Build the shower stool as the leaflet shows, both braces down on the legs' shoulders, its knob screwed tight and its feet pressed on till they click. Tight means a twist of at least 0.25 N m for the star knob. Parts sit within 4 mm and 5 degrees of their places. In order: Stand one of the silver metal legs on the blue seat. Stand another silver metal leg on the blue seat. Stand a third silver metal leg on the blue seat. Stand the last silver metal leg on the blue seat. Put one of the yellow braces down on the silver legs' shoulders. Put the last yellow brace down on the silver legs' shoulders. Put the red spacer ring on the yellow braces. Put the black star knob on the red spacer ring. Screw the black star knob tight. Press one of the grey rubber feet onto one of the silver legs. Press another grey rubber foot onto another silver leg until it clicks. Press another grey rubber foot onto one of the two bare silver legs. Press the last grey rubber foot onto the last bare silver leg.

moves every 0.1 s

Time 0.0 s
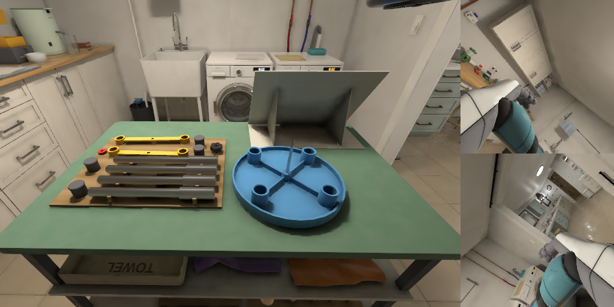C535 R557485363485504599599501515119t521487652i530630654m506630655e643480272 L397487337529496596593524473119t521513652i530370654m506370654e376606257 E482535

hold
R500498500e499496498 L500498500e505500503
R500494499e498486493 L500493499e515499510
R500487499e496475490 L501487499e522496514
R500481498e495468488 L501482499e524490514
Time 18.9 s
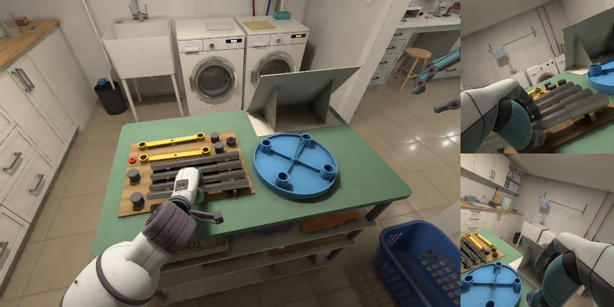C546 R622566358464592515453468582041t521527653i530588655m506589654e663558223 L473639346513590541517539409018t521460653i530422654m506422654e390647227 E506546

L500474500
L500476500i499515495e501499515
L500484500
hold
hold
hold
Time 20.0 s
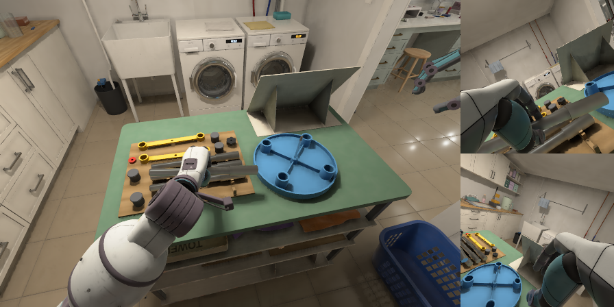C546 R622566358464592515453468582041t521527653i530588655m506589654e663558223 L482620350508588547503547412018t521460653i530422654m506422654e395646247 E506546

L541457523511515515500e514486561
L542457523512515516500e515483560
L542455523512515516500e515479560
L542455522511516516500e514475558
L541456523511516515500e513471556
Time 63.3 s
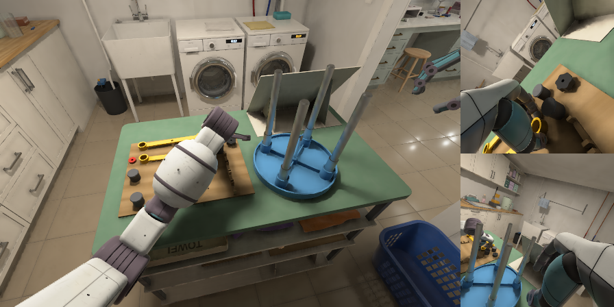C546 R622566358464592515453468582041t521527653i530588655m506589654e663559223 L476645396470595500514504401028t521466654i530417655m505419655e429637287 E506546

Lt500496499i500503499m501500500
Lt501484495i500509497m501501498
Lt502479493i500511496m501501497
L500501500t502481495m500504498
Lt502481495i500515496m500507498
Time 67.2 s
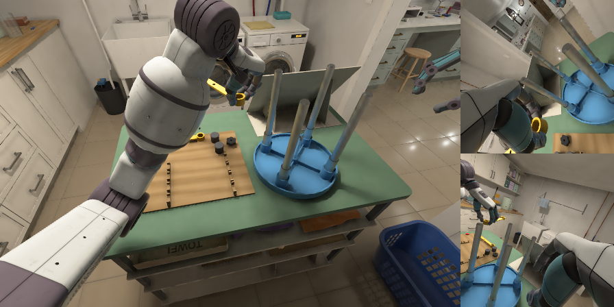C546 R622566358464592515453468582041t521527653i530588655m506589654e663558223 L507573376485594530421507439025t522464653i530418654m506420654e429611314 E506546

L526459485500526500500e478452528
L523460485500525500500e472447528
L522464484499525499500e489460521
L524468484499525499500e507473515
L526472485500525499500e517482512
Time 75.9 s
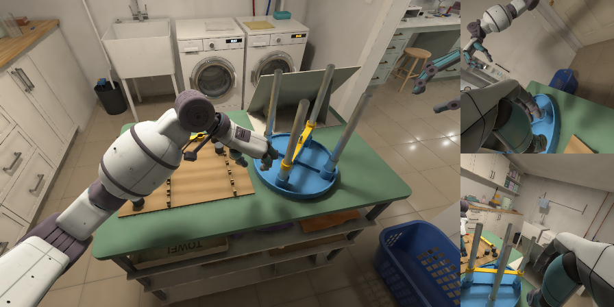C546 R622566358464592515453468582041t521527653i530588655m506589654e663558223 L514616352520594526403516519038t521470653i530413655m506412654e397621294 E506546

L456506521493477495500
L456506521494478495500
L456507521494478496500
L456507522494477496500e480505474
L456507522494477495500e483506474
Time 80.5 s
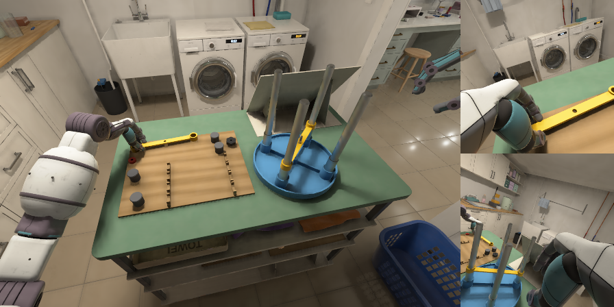C546 R622566358464592515453468582041t521527653i530588655m506589654e663558223 L409645405527596511524504403019t521461653i530424655m506421655e380630265 E506546

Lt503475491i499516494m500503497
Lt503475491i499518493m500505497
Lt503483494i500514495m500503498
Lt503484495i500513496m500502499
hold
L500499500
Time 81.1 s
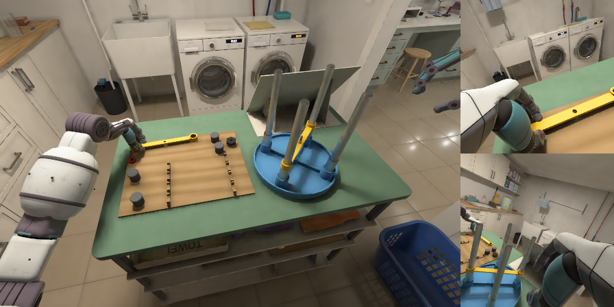C546 R622566358464592515453468582041t521527653i530588655m506589654e663558223 L409645404528596511524504403018t521460652i530423655m506421654e380630265 E506546

L500494500
L500488500
L500479500
L500473500
L500466500
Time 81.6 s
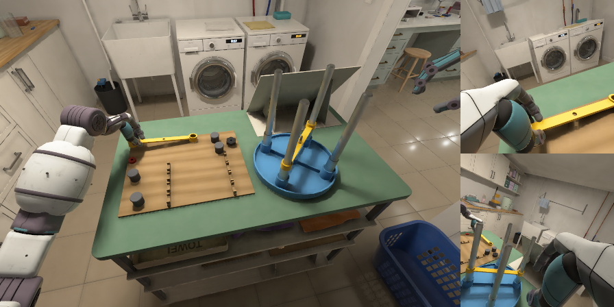C546 R622566358464592515453468582041t521527653i530588655m506589654e663558223 L408637404528596511524504403014t521458652i530426654m506420654e378628267 E506546

L500464500t503485495i500511496m500506498
L500466500t502485495i500511496m500508497
L500472500
L500484500t500487496m500510497
Lt501492498i500505499m500502500
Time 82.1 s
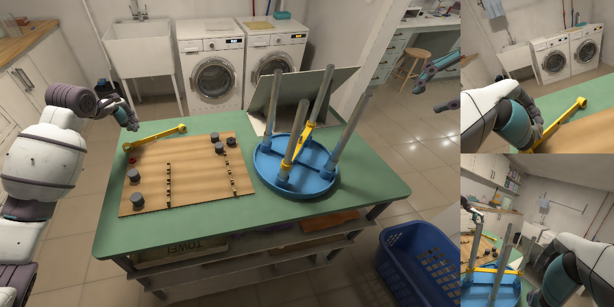C546 R622566358464592515453468582041t521527653i530588655m506589654e663558223 L408622404527596511524504403000t522448649i530434651m506427651e376624273 E506546

Lt501489496i499507498m500501500
L500500500t499510504i500493503m500497503
Lt499507503i500495502m500496502
Lt501496499i500502499m500500501
Lt502482494i500512496m500506498
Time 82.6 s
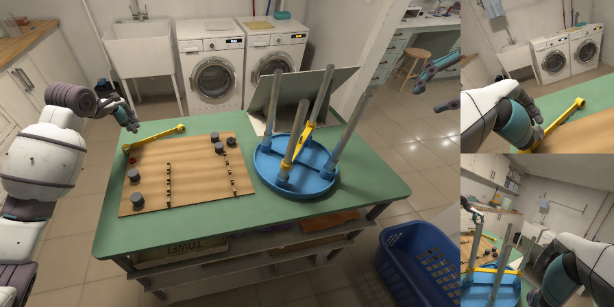C546 R622566358464592515453468582041t521527653i530588655m506589654e663558223 L408622404527596511524504403004t522452652i530430654m506425654e376624273 E506546

Lt502480492i500513495m500508497
Lt499510503i500494502m500499501
hold
hold
hold
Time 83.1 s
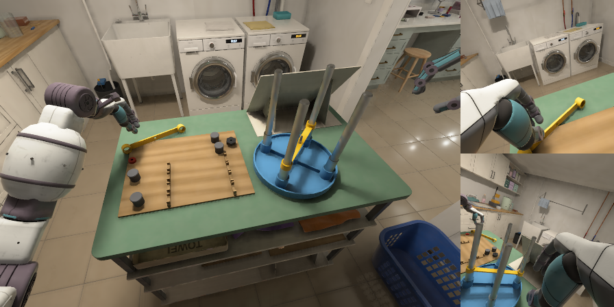C546 R622566358464592515453468582041t521527653i530588655m506589654e663558223 L408622404527596511524504403008t521456653i530428654m506427654e376624273 E506546

hold
L504504506498496501500t500502500i500498500m500498500
L508510512496492502500t500506500i500495500m500495500
L514515519493489504500t500509500i500491500m500492500
L516519522492486505500t500508500i500492500m500492500
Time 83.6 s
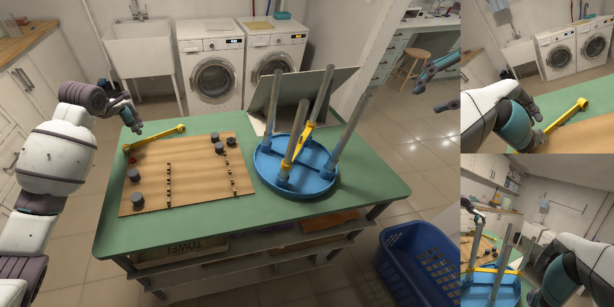C546 R622566358464592515453468582041t521527653i530588655m506589654e664558223 L411626408524597508532500405020t521462653i530422654m506422654e381624278 E506546

L518519525491485505500
L517520524491485505500
L514519520493488505500
L510520514495491504500
L505520507498494502500
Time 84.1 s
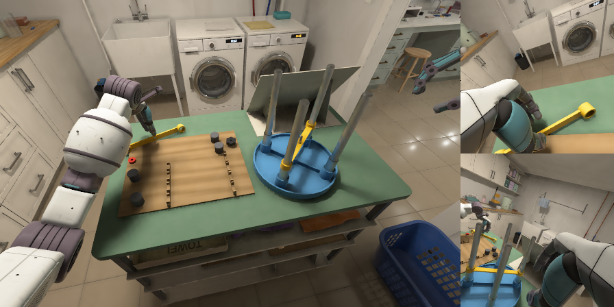C546 R622566358464592515453469583041t521527653i530588655m506589654e663558223 L419636418516599499553490416029t521467653i530417654m506417654e395621292 E506546

L502519503
L500521501500499501500
L500519500
L500512500
hold
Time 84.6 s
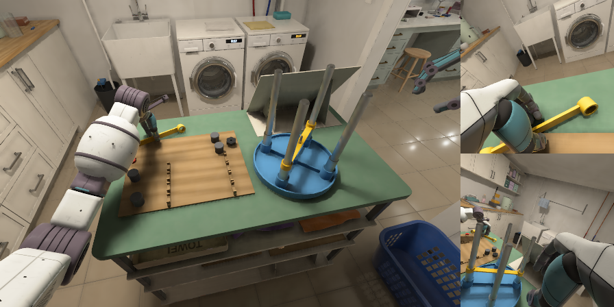C546 R622566358464592515453468582041t521527653i530588655m506589654e663558223 L419645419515599498555490417029t521467653i530417654m506417654e397624291 E506546

L500500500
hold
Lt500498500i500501500m500501500
Lt500495500i500505500m500504500
hold
Lt500496500i500505500m500504500
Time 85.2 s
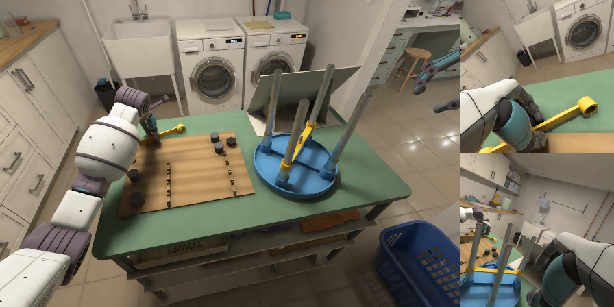C546 R622566358464592515453468582041t521527653i530588655m506589654e663558223 L419645419515599499555490417022t521463653i530421655m506420654e397624291 E506546

Lt500496500i500505500m500504500
Lt500496500i500505500m500504500
Lt500496500i500505500m500504500
Lt500496500i500505500m500504500
Lt500496500i500505500m500504500
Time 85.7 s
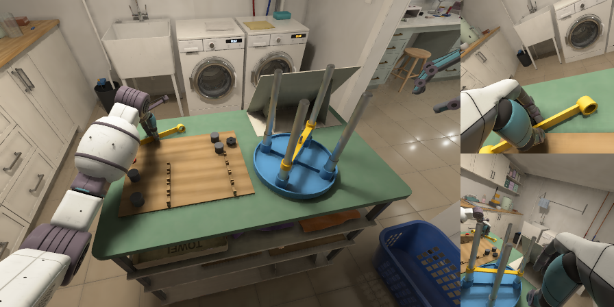C546 R622566358464592515453468582041t521527653i530588655m506589654e663558223 L419645419515599499555490417009t521457653i530429655m506426654e397624291 E506546

Lt500496500i500505500m500504500
Lt500496500i500506500m500504500
Lt500501500i500501500m500504500
L500498500m500504500
L500490500m500505500
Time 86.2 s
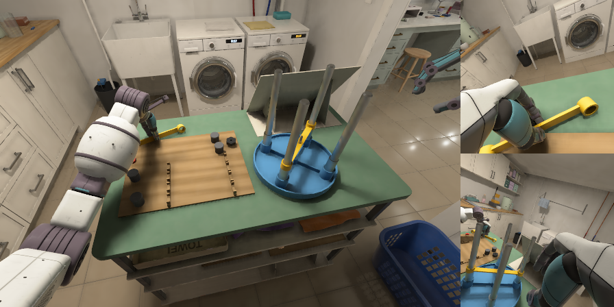C546 R622566358464592515453468582041t521527653i530588655m506589654e663558223 L419645419515599499555490417005t521457654i530432655m506432655e397624291 E506546

L501480500t500494499i500504499m500500499
L505476498503503501500t501487497i500509498m500500499
L510480496507505502500t502482495i500512496m500502498
L516489492511508504500t502483494i499512495m500505498
L521493490515511505500t502482494i499512495m500507497
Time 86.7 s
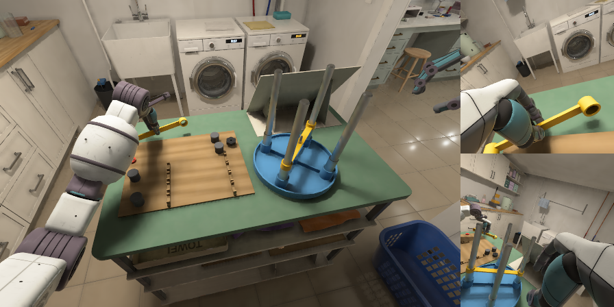C546 R622566358464592515453468582041t521527653i530588655m506589654e663558223 L424636417512599509548502412001t521454653i530434655m506431654e395624289 E506546

L525497487518514506500e484516466
L526497486520515507500
L527498486520515506500
L527498487519514506500
L526498488519514506500
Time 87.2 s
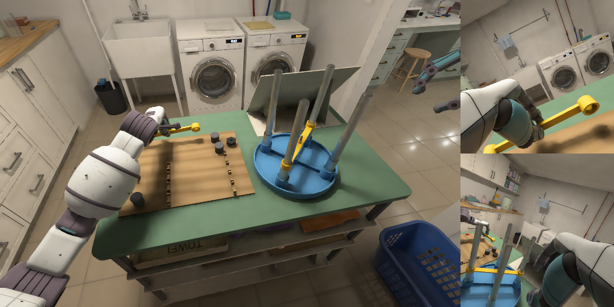C546 R622566358464592515453468582041t521527653i530588655m506589654e664558223 L437633412506592540523537410001t521454653i530434655m505432654e388632272 E506546

L525499488518513506500
L520504490515511504500
L515509492511509503500
L507516496507505501500
L503519499503502500500
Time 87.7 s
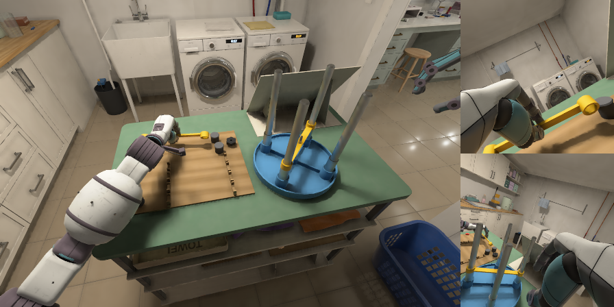C546 R622566358464592515453468582041t521527653i530588655m506589654e664558223 L445637409508582556508556417001t521454653i530434655m505432654e386637260 E506546

L501515500
hold
hold
hold
L500503499502498501500e505504496
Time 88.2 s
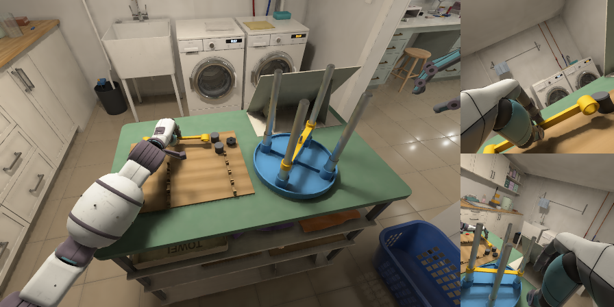C546 R622566358464592515453468582041t521527653i530588655m506589654e663558223 L445640409509582557508556418001t521454653i530434655m505432654e387638258 E506546

L501507499504496502500
L502510499505495503500
L501508499505495503500t502487496i499509497m501505498
L501505498504497502500t501496499i500503499m500502499
L500502496t500501500i501500500m500499500
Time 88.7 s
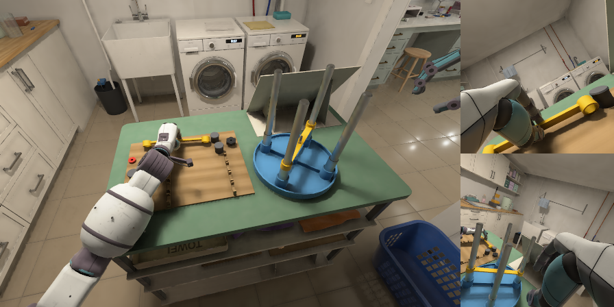C546 R622566358464592515453468582041t521527653i530588655m506589654e663558223 L445643408502578563511562423002t521455654i530433655m505432654e394643253 E506546

L500500496i500499500
L500499496m500499500
L501498494t500500499i500499500m500499500
L501498490t500502500i500497500m500497500
L502498486t500506500i500491499m500493500
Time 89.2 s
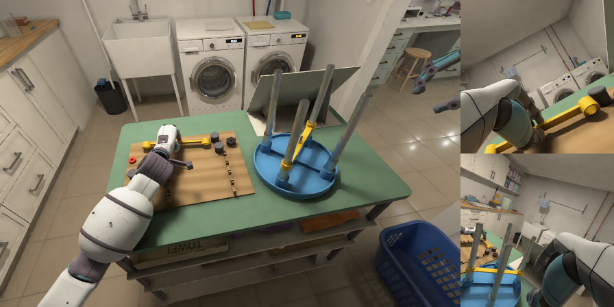C546 R622566358464592515453468582041t521527653i530588655m506589654e663558223 L445642404502578563511562423008t521457653i530430655m505429654e394644251 E506546

L502496485t500502500i500497499m500499500
L501487487t501502500i500496500m500497500
L498478490498500500500t501504500i500495500m500495500e486493503
L488477494493501497500t501507500i500491500m500491500e471482512
L475482499487502494500t500510500i500490500m500489500
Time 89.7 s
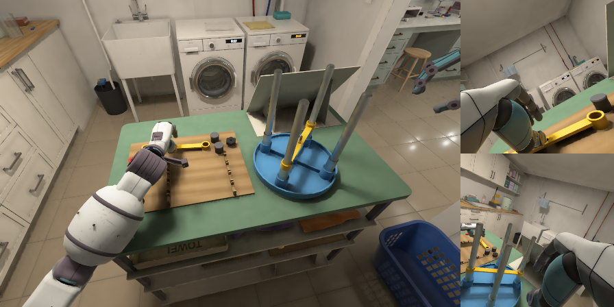C546 R622566358464592515453468582041t521527653i530588655m506589654e663558223 L442634399504581558512558419025t521465653i530420654m505420654e388642250 E506546

L465488503482503492500t500510500i500490500m501490500
L461493505480504491500t500506500
L460495506479504491500m500497500
L460496506479504491500
L462497506480504491500
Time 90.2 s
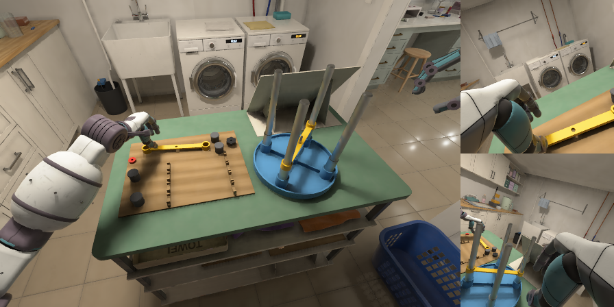C546 R622566358464592515453468582041t521527653i530588655m506589654e663558223 L424632400519594527512525404041t521473653i530412654m506411654e368624261 E506546

L465497506482503491500
L472497505485502493500
L479497503489502495500
L489499502
L496500501498500499500
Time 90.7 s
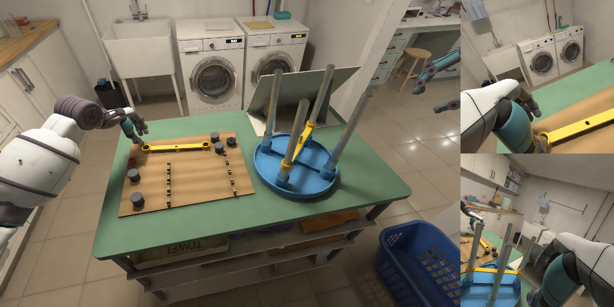C546 R622566358464592515453468582041t521527653i530588655m506589654e664558223 L414631401529596507510505401041t521473653i530412654m506411654e361614268 E506546

L500500500
hold
L500501500
L500510498500501500500
L500520497500502500500
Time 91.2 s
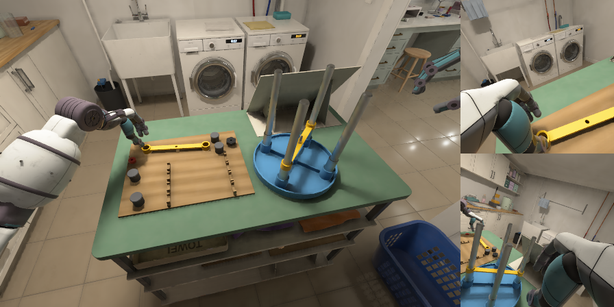C546 R622566358464592515453468582041t521527653i530588655m506589654e663558223 L414634401529596507510504401041t521473653i530412654m506411654e362614267 E506546

L500526497500502500500
L500525498
L500523499
L500518500
L501510500
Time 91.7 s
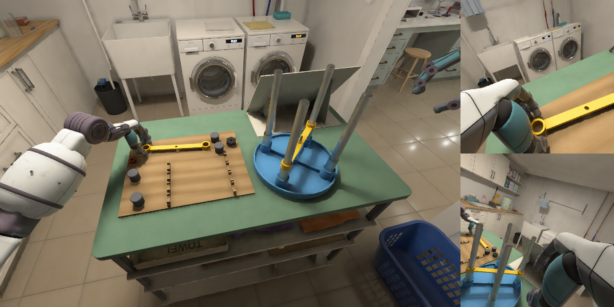C546 R622566358464592515453468582041t521527653i530588655m506589654e663558223 L414645400529595506508504400041t521473653i530412654m506411654e363617264 E506546

hold
hold
hold
L500501500498501500500t500497500i500503500m500503501
L500501500497501500500t500495499i500502500m501500500
L500502501497501500500t501486497i500507498m500504499
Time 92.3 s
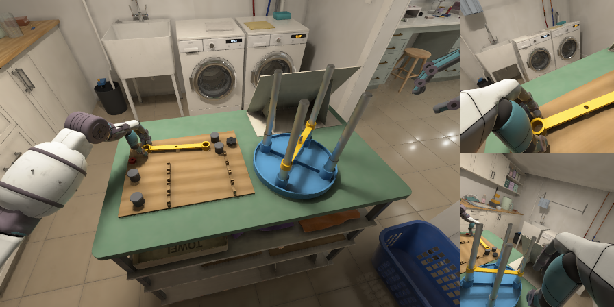C546 R622566358464592515453468582041t521527653i530588655m506589654e663558223 L414645400529596505507503400037t521470653i530414654m506412655e363617265 E506546

L500502500t502478495i499513497m500507498
Lt502474493i499516496m500510498
Lt502478493
Lt503478493i500519495
Lt503478493i500520495m500506499
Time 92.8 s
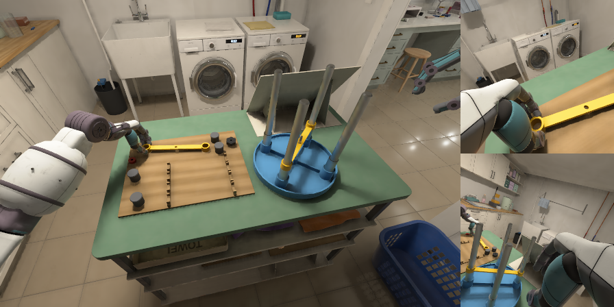C546 R622566358464592515453468582041t521527653i530588655m506589654e663558223 L414645400529596503507501400026t521462652i530415654m506416653e363617265 E506546

Lm500507498
Li499519495
L500500500
L500496500
L500489500
